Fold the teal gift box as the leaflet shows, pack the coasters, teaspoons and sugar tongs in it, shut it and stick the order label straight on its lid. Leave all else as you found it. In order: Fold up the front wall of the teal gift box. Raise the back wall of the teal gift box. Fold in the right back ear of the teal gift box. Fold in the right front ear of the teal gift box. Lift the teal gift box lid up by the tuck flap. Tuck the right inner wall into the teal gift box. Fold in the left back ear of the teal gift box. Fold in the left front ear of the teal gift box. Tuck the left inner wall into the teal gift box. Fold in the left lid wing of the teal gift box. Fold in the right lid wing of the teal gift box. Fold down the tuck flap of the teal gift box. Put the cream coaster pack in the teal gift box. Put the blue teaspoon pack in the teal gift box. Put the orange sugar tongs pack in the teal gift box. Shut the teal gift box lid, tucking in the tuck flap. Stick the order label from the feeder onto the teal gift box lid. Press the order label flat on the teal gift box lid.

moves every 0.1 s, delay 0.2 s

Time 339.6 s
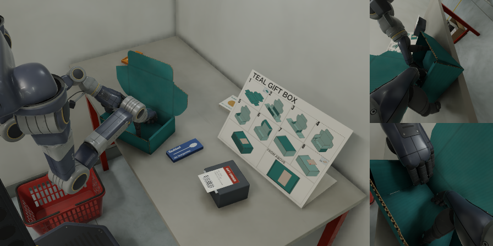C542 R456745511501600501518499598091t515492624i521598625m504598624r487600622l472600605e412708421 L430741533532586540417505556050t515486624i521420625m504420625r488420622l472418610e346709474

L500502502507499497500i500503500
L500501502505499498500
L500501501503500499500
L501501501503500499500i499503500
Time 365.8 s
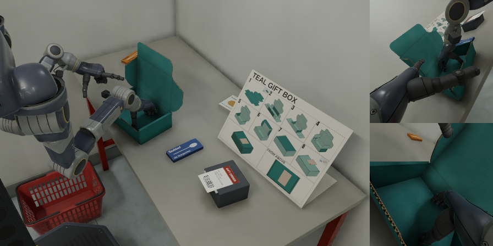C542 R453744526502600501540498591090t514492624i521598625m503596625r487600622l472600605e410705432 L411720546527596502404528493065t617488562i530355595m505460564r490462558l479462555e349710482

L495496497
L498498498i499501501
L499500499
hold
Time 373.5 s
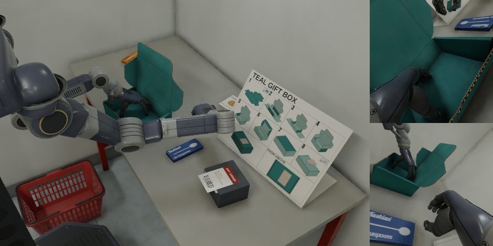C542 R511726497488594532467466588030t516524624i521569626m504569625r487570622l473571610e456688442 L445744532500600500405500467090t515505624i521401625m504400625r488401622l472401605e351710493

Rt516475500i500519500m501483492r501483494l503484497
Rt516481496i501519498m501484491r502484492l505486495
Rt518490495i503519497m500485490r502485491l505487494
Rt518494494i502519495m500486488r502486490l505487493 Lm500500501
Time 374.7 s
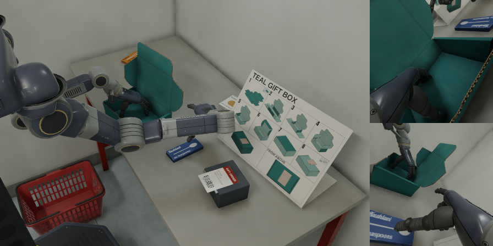C542 R511726497488594532467466588072t577493608i525634607m505526589r492523587l482527585e456688442 L445744532500600500405501468089t515505624i521401625m504401626r488401622l472401605e351710493

Rt515505488m500501494r500501494l503500495 L499506500
Rt515505486m500502494r500501495l503500495 L498508500
Rt513506487m500502495r499502495l503500495 L498509499
Rt511505488m500502495r499502495l502501495 L498511499m499498501
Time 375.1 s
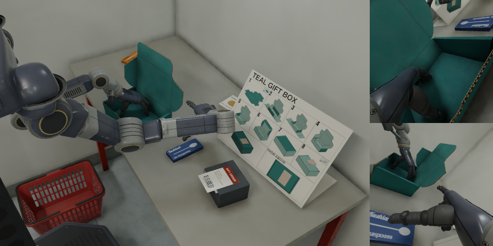C542 R511726497488594532467466588072t595498594i526642599m505528581r493524579l482527579e456688442 L446744532501600501405502468089t515506624i521401625m504402624r488401622l472401605e351710493

Rt509505489m500502495r499502495l502501495 L498512499
Rt509506487m500503495r499502495l502501495 Lm499497501
Rt509507485m500503496r499503495l502501495 L497513499m499496502
Rt508507485m500503496r499503496l502501495 Lt500498501
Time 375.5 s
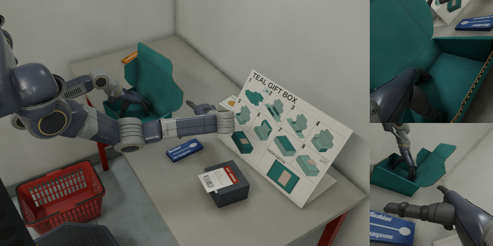C542 R511726497488594532467466588066t610506576i526642599m505532574r492526571l482528573e456688442 L446745532502600501405502468090t515507624i521401625m504403624r488401622l472401605e351710493

Rt506505489m500503496r499503496l502501495 Lm499495502
Rm500503496r499503496l501502495 Lm500494502
Rm500503496r499503496l501502495 Lm500493501
Rm500504496r499503496l501502496 Lt500497500
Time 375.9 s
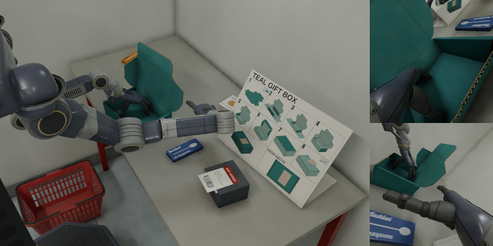C542 R511726497488594532467466588061t617512563i526642599m505536568r491530565l482529567e456688442 L446744532502600502405503468089t515507624i521401625m504403625r488401622l472401605e351710493

Rm500504496r499504497l501502496 Lm499492501
Rr499504497l500502496 Lm499492501
Rr499504497l500502496 Lm499491501
R499500501r500503497l500502496 Lt500496501
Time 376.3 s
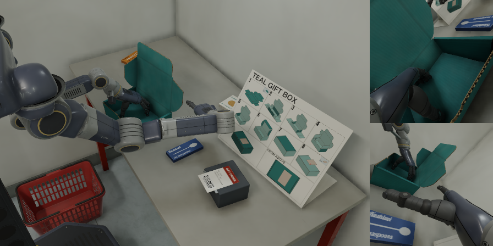C542 R511726497488594532467466588064t617512562i526642599m505540564r491534561l481532562e456688442 L446744532502600502405503467090t515507624i521401625m504403625r488401622l472401605e351710493

R497500503l500502496 Lm499491501
R494500505l500503497 Lm499490501
R492500507l500503497
R492500507l499503497 Lt500496501
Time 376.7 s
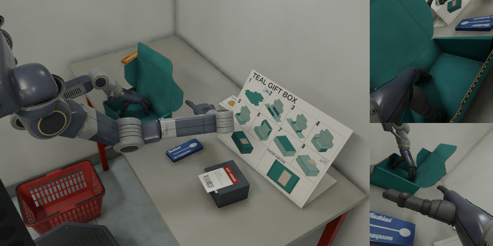C542 R509726498488594532467466588064t617512563i526642599m505540564r491537558l480534558e455688442 L446744532502600502405503467089t515506624i521401625m504402625r488401622l472401605e351710493

R493501503 Lm498489500
R493501500
R493500496e492504502 Lt500496501
R492499492 Lm499489500
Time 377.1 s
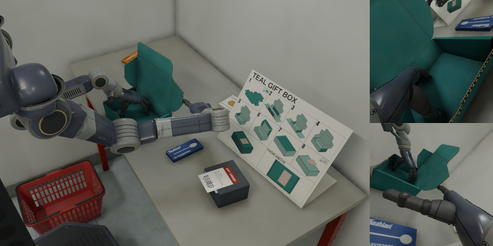C542 R506726499488594532467466588064t617512563i526642599m505540564r491538558l479537555e452690443 L446744532502600502405503468089t515506624i521401625m504402625r488401622l472401605e351710493

R491500491 Lm499490500
R490500492501500500500
R488500493501501501500i502499500
R487500494 Lm499492500
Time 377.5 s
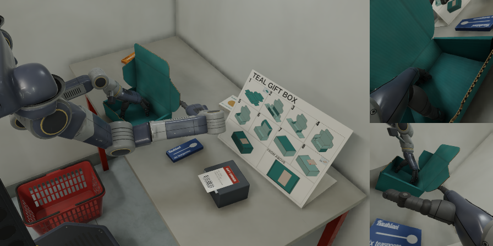C542 R502725495489594533468466588064t617512563i525642599m505540564r491538558l479537555e447693442 L446744532502600502405502467091t515506624i521401625m504399625r488401622l472401605e351710493

R486499495i504500499
R486499496501500500500i505502498
R486499498i506503498 Lm500494501
R486499499501501500500i505501500 Lm500495501
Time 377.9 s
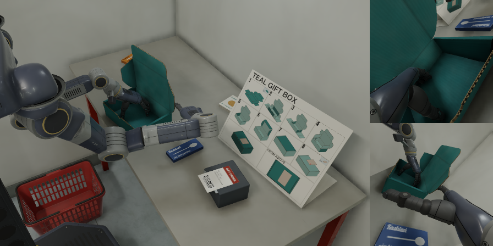C542 R497725493488594533469465588063t617512563i526640600m505540564r491538558l479537555e441697440 L446744532502600501405502467092t515506624i521401625m503397625r488401622l472401605e351710493

R485499500501502500500i505502498 Lt500495501m500496501
R483499501501503500500i505502497 Lm500497501
R482499503501503500500i506505493 Lm500498501
R483499504500504500500 Lt500494501
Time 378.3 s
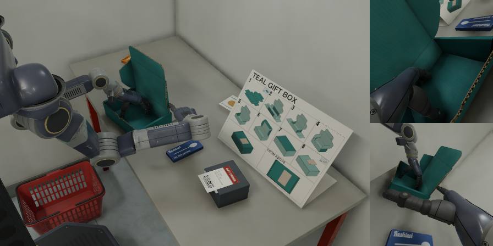C542 R491725492489593535474464589063t617512563i526640601m505540564r491538558l479537555e434701437 L446744532502600502406502467092t515507624i521401625m504397625r488401622l472401605e351710493

R485500506500504500500i506505493 Lm500499501
R487500506501503500500i504505493 Lm500500501
R492500504i503505493
Ri501505493 Lt500493501m500501501
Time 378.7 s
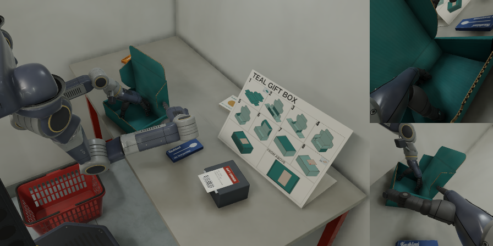C542 R485725494491593536480463591063t617512563i528641600m505540564r491538558l479537555e427704433 L446744532502600502406502467092t515507624i521401625m504397625r488401622l472401605e351710493

Ri500505493 Lm500502501
Ri499505493 Lm500503501
Ri499505493 Lt500492502
Ri501505493 Lm500504501
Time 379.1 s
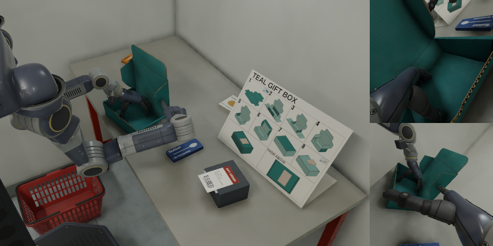C542 R484725494491593536480463591064t617512563i526643598m505540564r491538558l479537555e427704433 L446745532502600502406502467093t515507624i521401625m504397625r488401622l472401605e351710493

Ri503505493
Ri505505493 Lm500505502
Ri507505493 Lt500491502m500506502
Ri508504493
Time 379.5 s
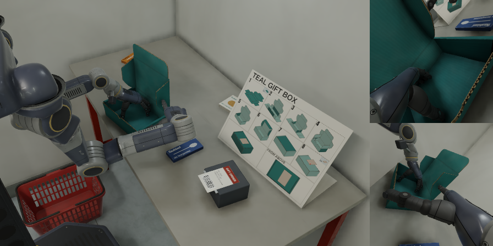C542 R484725494491593536480463591066t617512563i526646594m505540564r491538558l479537555e427704433 L446745532502600502405502467093t515507624i521401625m504398625r488401622l472401605e351710493

Ri507503495 Lm501507502
Ri504498501 Lt500490502
Ri499492509 Lm501508502
Ri494487515 Lt500490501
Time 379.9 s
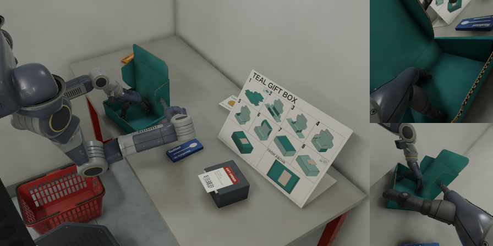C542 R484725494491593537480462590066t617513563i532648591m505540564r491538558l479537555e427704433 L446745533502600502406502467092t515507624i521401625m504398625r488401622l472401605e351710493

Ri490490512 Lt500494501i500501500m500504501
R500501501i489493507 Lt500492502i500503501m500503501
Ri492497503 Lt500488502i500505501m500505500
Ri499502498 Lt500490502i500503501m500504501
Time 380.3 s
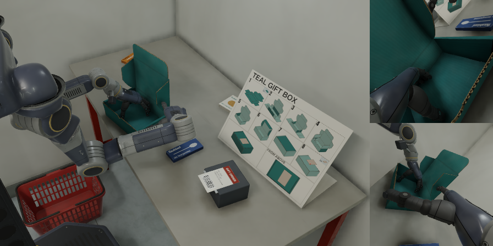C542 R484725494491593537480462590061t617513563i521636605m505540564r491538558l479537555e427704433 L446745533502600502406502467092t515507624i521402625m504398625r488401622l472401605e351710493

Ri508507494 Lt500489502i500503501
Ri515512487 Lt500490502i500502501
R497500502500501499500i515512486
R494500504500502499500i515509487 Lt500488502i500503500m500505501
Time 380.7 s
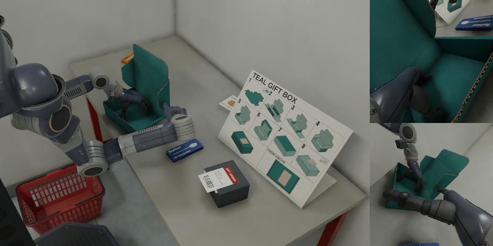C542 R484725494491593536480463591064t617513563i527642599m505540564r491538558l479537555e427704433 L446745533502600501405502467091t515507625i521404626m504397625r488401622l472401605e351710493

R491500507500503500500i511505491 Lt500485502i500504500m500506501
R490500509500504500500i504501498 Lt500484502i500505501
R489500509500506500500i493498503 Lt500486502i500504501
R489499510500507499500i485495508 Lt500487502m500505501
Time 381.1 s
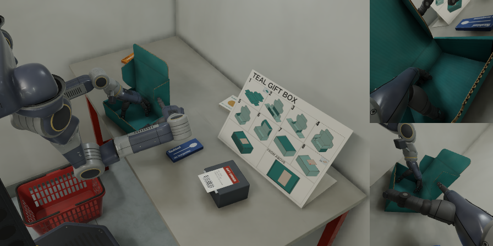C542 R481725497494593537485462592067t617512563i537648589m505540564r491538558l479537555e423706430 L446745532502600501406502467091t515506624i521404626m504397625r488401622l472401605e351710494

R489501511499507499500i485491512 Lt500488502i500503500
R490501512499507500500i485487513
R492501513500508500500i490486513 Lt500489502
R494502514500508500500i498493506e491501494 Lt500490502
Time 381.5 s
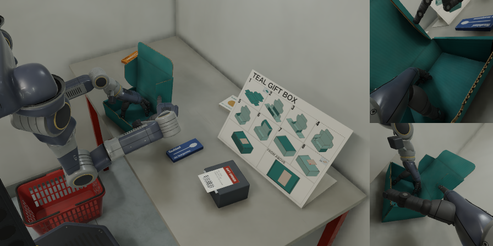C542 R477725501498593537495463593061t617512562i518637604m505540564r491538558l479537555e418708425 L446745532501600501405502467091t515506624i521404626m504397624r488401622l472401605e351710494

R496502513499507500500i509501499 Lt500491502i500502501m500505501
R497501512499507500500i514506494 Lt500492501m500504501
R497501511500506500500i514508492
R499501510500506499500i515511487 Lt500489502i500503500m500505501
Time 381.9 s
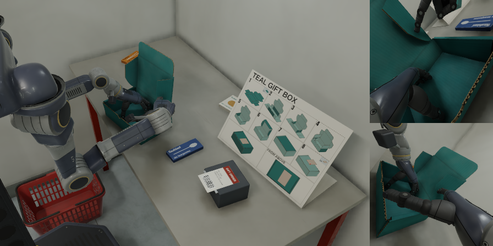C542 R475725506501593537505463593060t617512562i523634606m505540564r491538558l479537555e415708422 L446745532502600501405502467091t515506625i521404626m504397624r488401622l472401605e351710494

R500502507499505499500i512511485
R500501506500503500500i504509488 Lt500490502
R501501504500502500500i490505496 Li500502501
R502500503i485497507 Lt500491502
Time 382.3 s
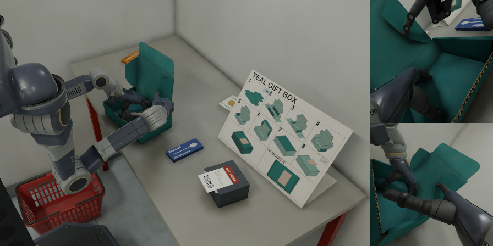C542 R475726509504593537511462592066t617513563i539647590m505540564r491538558l479537555e414708421 L446745532502600501405502467091t515506625i521404626m504397624r488401622l472401605e351710494

Ri485496507
R503501500i485488514 Lt500489502i500503500
Ri485488513 Lt500485502i500506501m500507501
Ri488495504 Lt500481502i500507501m500508501
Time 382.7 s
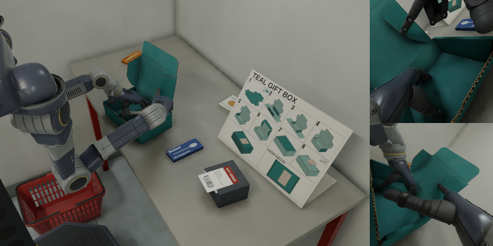C542 R475725510505593537511462592064t617513563i525642599m505540564r491538558l479537555e414708422 L446745532502600501405502467090t515506625i521403626m504397625r488401622l472401605e351710494

Ri496506493 Lt500482502m500507501
Ri504506494 Lt500483502i500506501
Ri514506495 Lt500485502
Ri514505494 Lt500486502i500505501
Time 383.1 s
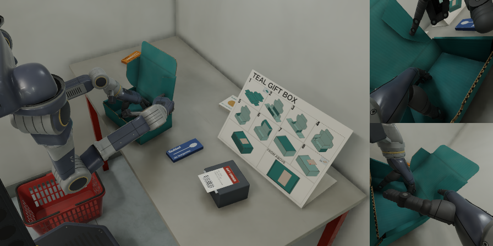C542 R475726510505593537511463592061t617513563i518637604m505540564r491538558l479537555e414708421 L446744532501600501405502467089t515505625i521404626m504398624r488401622l472401605e351710494

Ri514505494 Lt500487502m501505501
Ri510504493 Lt500488502i500504501
Ri503505493
Ri493506493 Lt500488502i500503500
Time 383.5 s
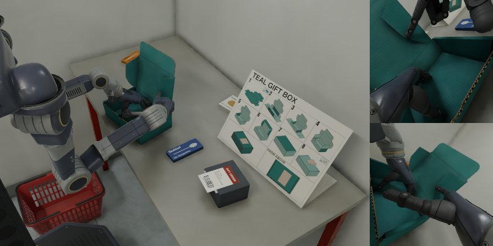C542 R475726510505593537512463592063t617513563i536640600m505540564r491538558l479537555e414708422 L446744532501600501405502467089t515505625i521404626m504398625r488401622l472401605e351710494

Ri487507493 Li500504500
Ri487506492
R501500502i487505492
R502500503i488505492 Lt500489502i500503501m500504501
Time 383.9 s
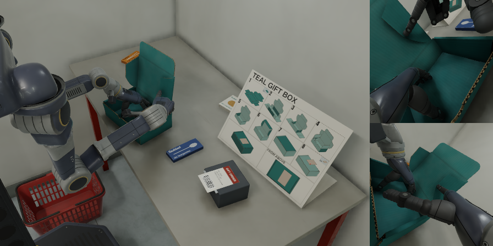C542 R475726510505593537511463592065t617513563i525645595m505540564r491538558l479537555e414708422 L446745532501600501406502467089t515506625i521404626m504398624r488401622l472401605e351710494

R502501504i493505492 Lt500490501
Ri501505493 Lt500491501i500502500
R500500501i511502497 Lt500490501
R499500499i514498503 Lt500491502i500502500
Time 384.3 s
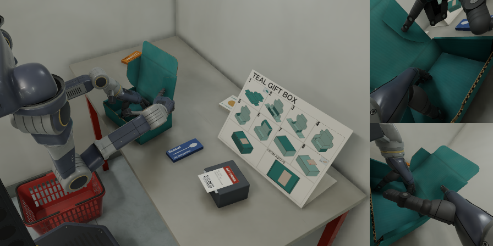C542 R476726511505593537511463592067t617513563i518649589m505540564r491538558l479537555e414708423 L446744532501600501406502467089t515506625i521404626m504398625r488401622l472401605e351710494

R498500497i514495507 Lt500492501i500501500m500503501
R496501495499499501500i512493507 Lt500494501i500499500
R495501492i505494506 Lt500495501
R494500489499499500500i495494507 Lt500496501m500502501
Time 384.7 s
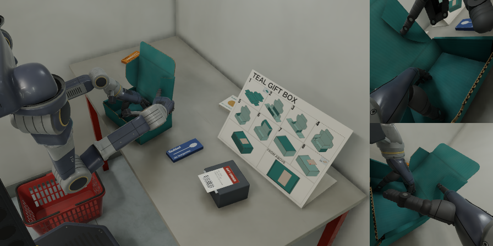C542 R474726509504593537511463592064t617513563i537643596m505540564r491538558l479537555e414708421 L446745532501600501405502467090t515506624i521404626m504399624r488401622l472401605e351710494

R492499486499498500500i485492508 Lt500497501i500498500
R491498484i485492508
R491496481498499500500i486496504
R491495479497500500500i489502498 Lt500496501i500501500
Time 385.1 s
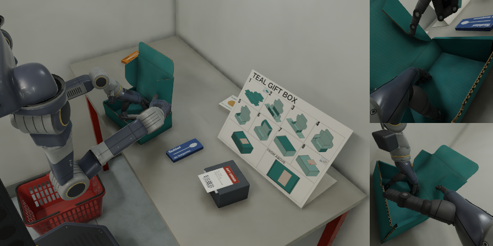C542 R471725503504593536509463593060t617512563i525635605m505540564r491538558l479537555e413709414 L446745532501600501405502467090t515506624i521403626m504399624r488401622l472401605e351710494

R492494478497500501500i495507493 Lt500493501m500502501
R493494478496501501500i505508492
R496493480495501501500i510505496
R497493483495501501500i509502499 Lt500494501
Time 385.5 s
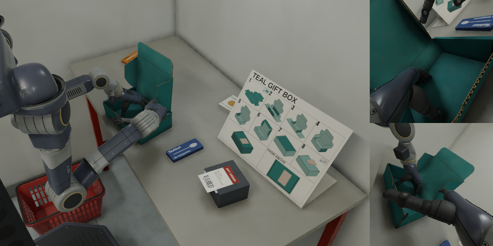C542 R468722492504595531510469594063t617512563i519641599m505540564r491538558l479537555e413710404 L446745532501600501405502467091t515506624i521402626m504399624r488401622l472401605e351710494

R499494487496502501500 Lt500496501
R500496491497501500500i502499501 Li500499500
R500498495498501500500 Lt500497501m500502501
R500500498
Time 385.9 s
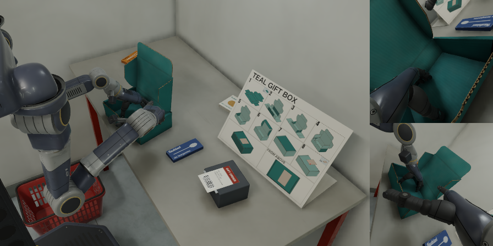C542 R467720487503596527512473596064t617512563i526642599m505540564r491538558l479537555e413710402 L446745532501600501406502467091t515506624i521402626m504399624r488401622l472401605e351710494

R500500500499500500500
Lt500495501i500501500
Lt500493501i500502500m500503501
hold
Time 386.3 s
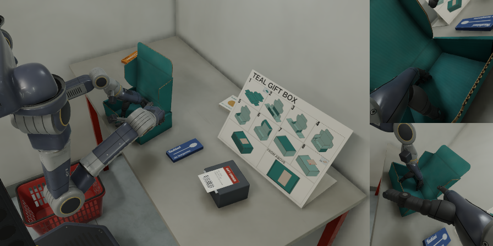C542 R468720486503597525512474596063t617512563i526641599m505540564r491538558l479537555e413710402 L446745532501600501406502467091t515506625i521402626m504399624r488401622l472401605e351710494

Lt500494501
Lt500495501i500501500m500502501
R500501501 Lt500496501
R500501502 Li500500501
Lt500497500i500499500
R500500501
Lt500496501i500501500
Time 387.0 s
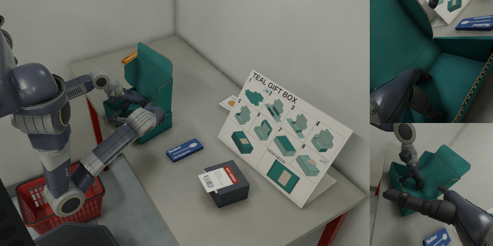C542 R468720486503597525513474596063t617512562i526641599m505540564r491538558l479537555e413710403 L446745532501600501405502467091t515506624i521402626m504399624r488401622l472401605e351710494

Rt496495509i497489510m500498509r500497509l501498506 Lt500496501i499500500
R500497501t475485535i495467523m500509545r498507545l501503535 Lt500497501i500499500
R500493502500502501500t446482552i495468522m499533560r497536562l494533553
R497483505499505502500t419490549i497475514l490540544
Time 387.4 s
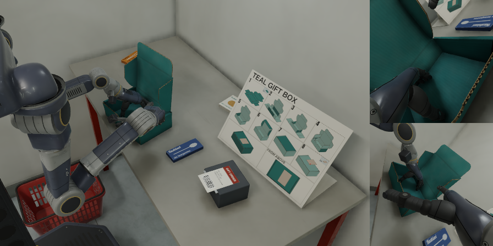C542 R468720486503597525512475596062t615510568i525635605m505538570r491535564l480536559e413710403 L446745532501600501405502467091t515507624i521402626m504399624r488401622l472401605e351710494

R493471508499507503500t422501529i499483506
R492461511499510504500t449505510i500486503
R494456514500512505500t478502501i500491501m500502500e499495547
R497455518501513506500t494507499i500489500r500501500
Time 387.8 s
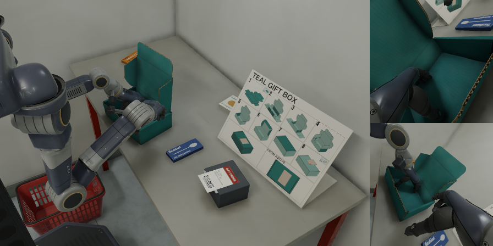C542 R466710488502597524521476595075t527497625i521601625m504571625r488571622l472573609e413710412 L446745532501600501405502467091t515507624i521402626m504399624r488401622l472401605e351710494

R498458522502514506500t499509500i500490500
R500461525503515506500t500510500i500490500 Lt500498501
R502463526504515506500t500511500i500490500
R502463527505515506500t500510500i500489500
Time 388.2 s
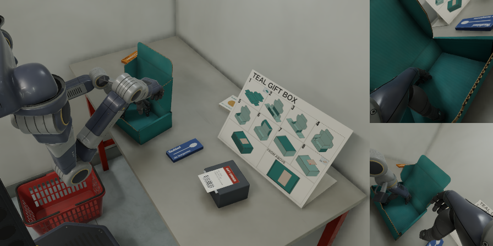C542 R465689498498596527545476586058t515506625i521586626m504572625r488573622l473575609e413704435 L446745533501600501405502467091t515507624i521402626m504399624r488401622l472401605e351710494

R501463527505516506500t500511500i500489500 Lt500494500i500502500m500503501
R501465526504515507500t500503500i500498500m500499500e494474537 Lt500490501i500504500m500504501
R502466526505515506500t501516497i500493499m500496499 Lt500487502i500505501
R503471526504513505500t500503499i500497499m500499500 Lt500490502i500503501
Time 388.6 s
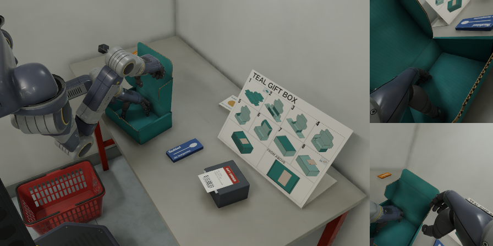C542 R465675508496594534564476573041t515517625i521575626m504572625r488573622l473575609e411694452 L446745533501600501406502467091t515507624i521402626m504399624r488401622l472401605e351710494

R505478527503510504500t500513497i500491498m500498499 Lt500492502i500502501m500503502
R509489528502507502500t499496501i500501500m500502500 Lt500494501i500501500
R513498529502504501500 Lt500495501m500503501
R514504529m500502501 Lt500494501i500501500
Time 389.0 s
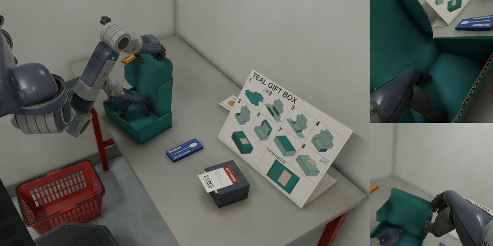C542 R467663520496592539578478559027t515527623i521569624m504570625r488573622l473575609e411684462 L446745533501600501405502467091t515506625i521402626m504399624r488401622l472401605e351710494

R514506528
R512507524 Lt500495501
R510508519 Lt500496501i500499500
R507511513 Lm500502501
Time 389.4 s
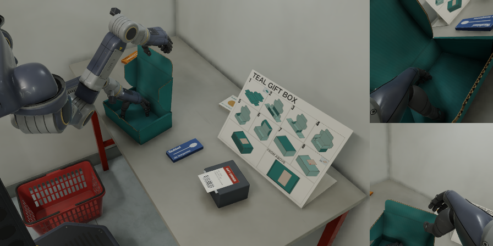C542 R473665533496592540579479557035t515522624i521572625m504572625r488573622l473575609e414681465 L446745533501600501405502467090t515507624i521403626m504399624r488401622l472401605e351710494

R504513507 Lt500497501
R501515503e496506495
R500515501 Lt500496501
R500516500 Lt500494501i500501500m500503501
